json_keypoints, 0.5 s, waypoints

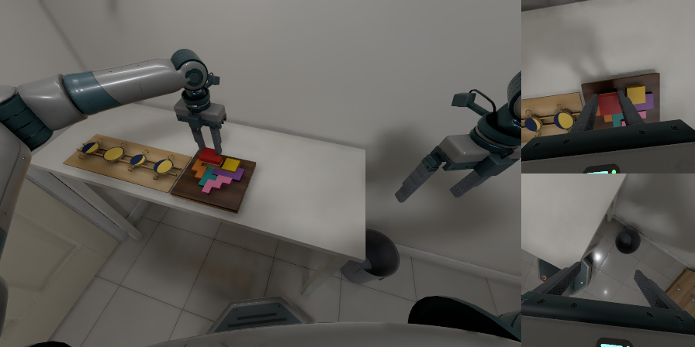R 358 -429 148, 0 0 -100, 0 -100 0, 128. L 629 106 73, 0 0 -100, -37 -93 0, 46. Camera 129 -9 568, 61 -6 -79, -10 -100 0
{"right": {"points": [358.4, -429.2, 268.3, 358.1, -354.9, 148.5, 358.1, -502.9, 148.1]}, "left": {"points": [628.4, 105.8, 193.2, 616.3, 74.9, 73.2, 641.2, 136.5, 73.1]}}

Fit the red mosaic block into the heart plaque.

{"right": {"points": [358.9, -429.8, 268.2, 358.8, -355.6, 148.3, 358.8, -503.6, 148.1]}, "left": {"points": [628.7, 107.8, 187.2, 618.6, 82.1, 67.1, 639.3, 133.4, 67.2]}}
